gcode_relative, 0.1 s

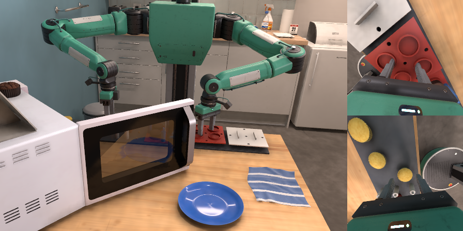R 475 -281 67, -1 1 -100, -100 -1 1, 62. L 513 151 44, 1 -1 -100, 72 -70 1, 58. Base. Camera 1708 94 634, -91 -7 -41, -9 100 4

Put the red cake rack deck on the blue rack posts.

T2 G91 G1 X-0.1 Y-0.3 Z4.9 A0.0 B0.0 C0.0 S48.1
